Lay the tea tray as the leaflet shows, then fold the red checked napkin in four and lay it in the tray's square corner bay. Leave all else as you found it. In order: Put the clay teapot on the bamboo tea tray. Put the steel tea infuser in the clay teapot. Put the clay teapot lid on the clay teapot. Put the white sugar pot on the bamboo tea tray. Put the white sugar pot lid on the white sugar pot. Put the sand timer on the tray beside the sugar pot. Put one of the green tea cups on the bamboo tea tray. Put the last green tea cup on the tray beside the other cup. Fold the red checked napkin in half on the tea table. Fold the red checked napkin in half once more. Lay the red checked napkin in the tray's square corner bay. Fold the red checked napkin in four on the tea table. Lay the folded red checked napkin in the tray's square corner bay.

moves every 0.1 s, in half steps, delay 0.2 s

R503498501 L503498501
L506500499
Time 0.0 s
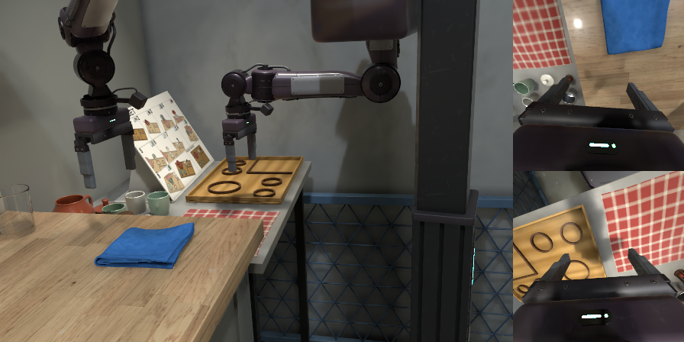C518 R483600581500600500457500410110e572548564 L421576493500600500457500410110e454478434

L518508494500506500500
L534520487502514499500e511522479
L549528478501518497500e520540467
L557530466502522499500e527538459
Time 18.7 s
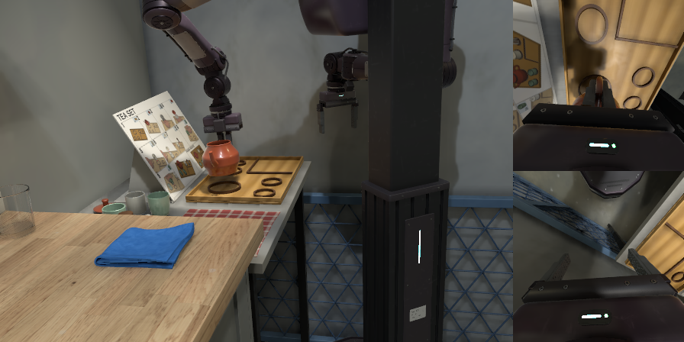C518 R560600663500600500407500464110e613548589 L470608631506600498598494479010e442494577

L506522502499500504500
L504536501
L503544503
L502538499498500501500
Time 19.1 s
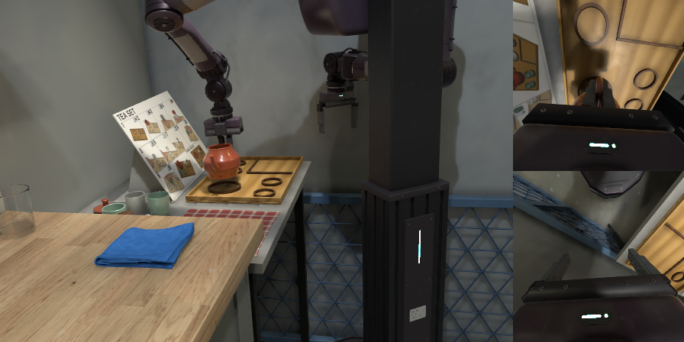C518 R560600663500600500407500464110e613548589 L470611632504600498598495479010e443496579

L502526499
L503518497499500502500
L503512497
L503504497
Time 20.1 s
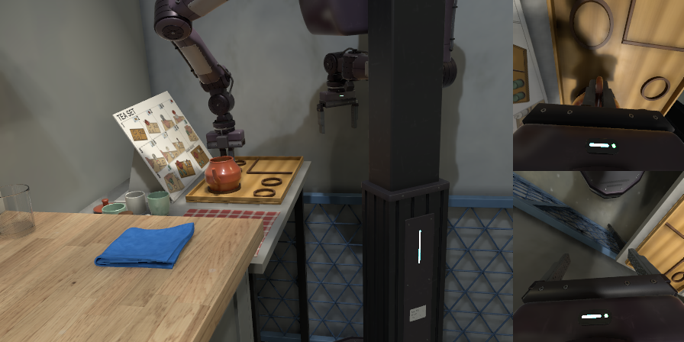C518 R561600663500600500407500464110e613548589 L470621632503600497598497479010e448501582

hold
hold
L503502497
hold
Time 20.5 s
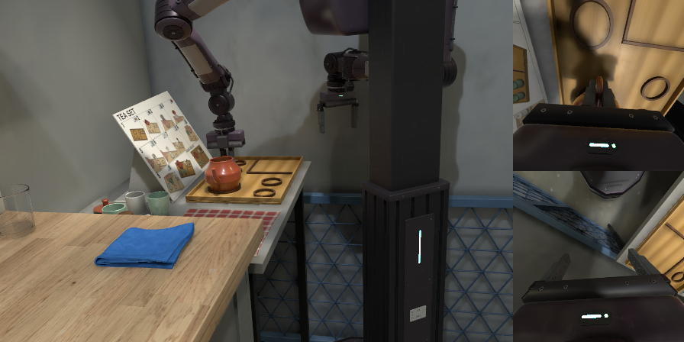C518 R561600663500600500407500464110e613548589 L470621632503600497598497479014e448502583

hold
L502488499
L502470499
L501444498
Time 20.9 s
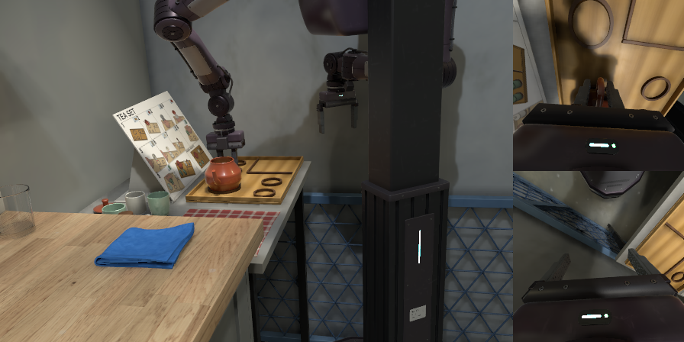C518 R560600663500600500407500464110e613548589 L470621632503600497598496479030e447502582

L498418493500498500500
L484416475498492499507
L461436447496484501500
L442460425494480500514
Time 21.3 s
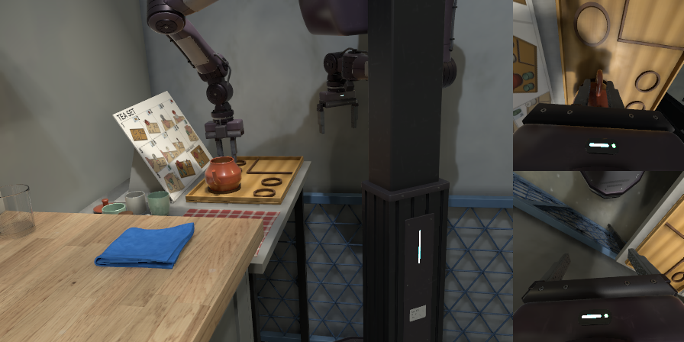C518 R561600663500600500407500464110e613548589 L470610631503600497598496479030e443496578

L434478417492480500500
L433492414492480500519
L435498415494480500500
L435502415494480500506e490478439
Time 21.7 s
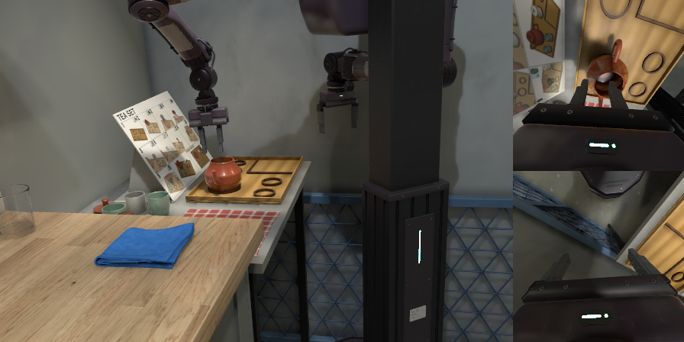C518 R560600663500600500407500464110e613548589 L458600617504600494600496493044e436489563

L437506415494480498500
L434508417494480500506
L435512415494480500500
L437514415494482500507
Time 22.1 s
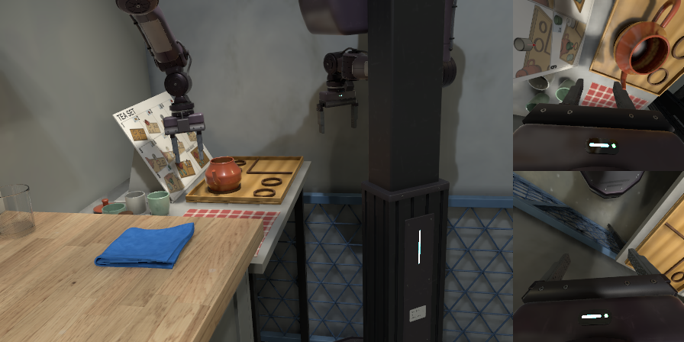C518 R560600663500600500407500464110e613547589 L443601598506599490600495509055e434484548

L435514415494480500500
L437514415494480500506
L436516417496480501500
L436516417496480501506
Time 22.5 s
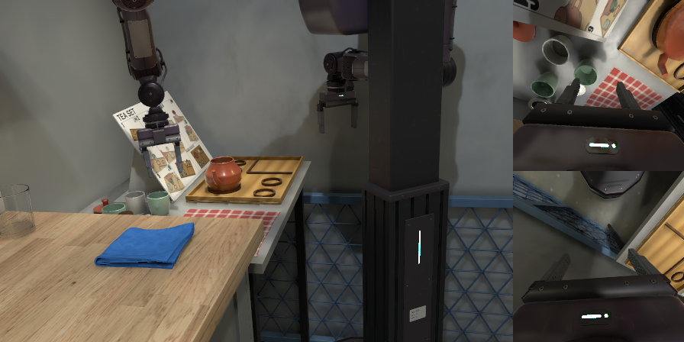C518 R560600663500600500407500464110e613547589 L428604580508599486597496524068e434482538

L437516415494480500500
L436514417494482500506
L436514417493482502500
L441510421493482502505
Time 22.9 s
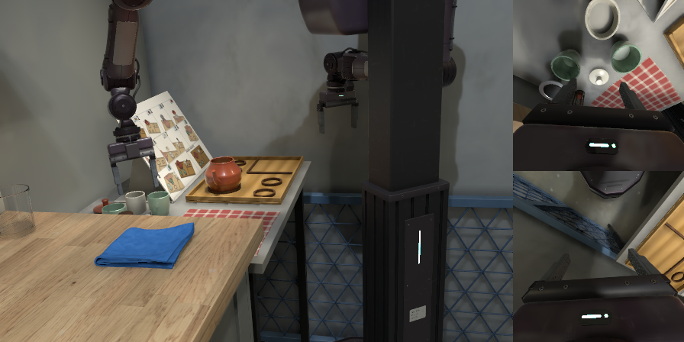C518 R560600663500600500407500464110e613547589 L413608561510598483592497539080e435482534

L446506428496482501500
L458502444498486501500
L473500463498492501500
L487500482
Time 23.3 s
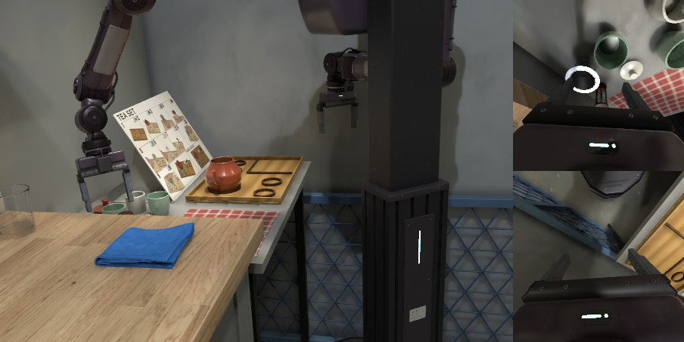C518 R560600663500600500407500464110e613547589 L399611544513597481586499552091e435485536

L498498493
L503496497500498500503
hold
L502498499
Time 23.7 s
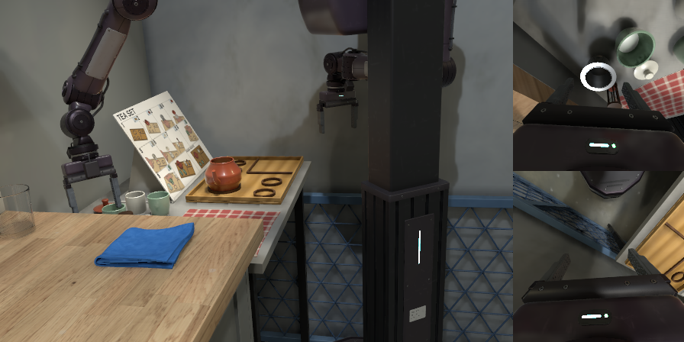C518 R560600663500600500407500464110e613547589 L395611539513597480584500555091e435487537

hold
hold
hold
hold
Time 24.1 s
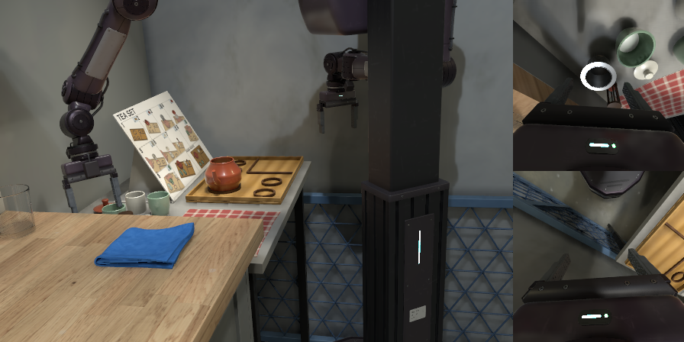C518 R560600663500600500407500464110e613547589 L395611539514597480583500555094e435487537

hold
hold
L504498499
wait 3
L505514497
L505530495
L504534495
L503526497
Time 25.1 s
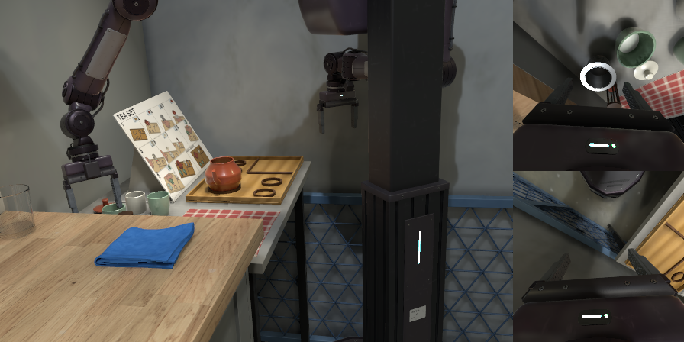C518 R561600663500600500407500464110e613547589 L395612539514597480583500555094e435488537

L502514499
L502502499
hold
L502496499499500502460
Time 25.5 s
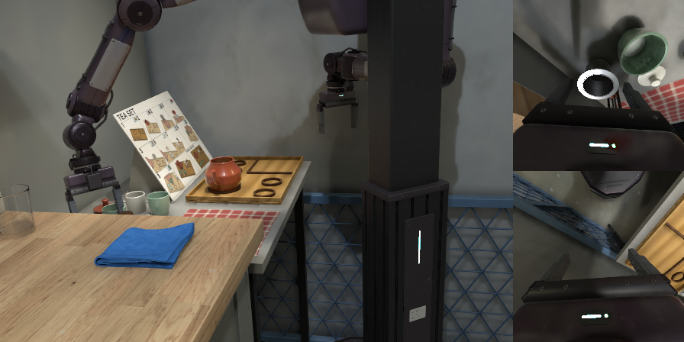C518 R560600663500600500407500464110e613547589 L396619538514597480583499555094e436493541

L502498499499500502460
L502498499500500500460
hold
L502496499500500500460
